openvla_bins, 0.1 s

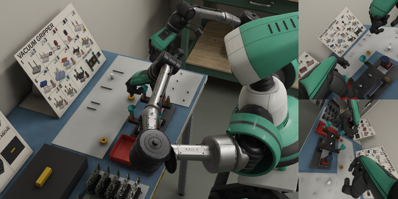R 42 -151 1671, -11 65 75, -78 42 -47, 12, tips 17 28 106, 18 65 108, 6 44 74, -10 40 66, -22 39 60. L -19 -13 1510, -1 76 65, 83 37 -42, 75, tips 15 -2 125, 24 -92 126, 6 -92 126, -10 -40 66, -21 -39 59. Base. Camera 1169, 0 -75 -66

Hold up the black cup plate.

128 128 128 128 128 128 23 128 128 128 128 128 128 128 128 128 129 128 127 128 128 128 133 129 131 129 120 120 200 128 128 128 128 128 128 128 128 128 128 128 128 128 128 128 128 128 128
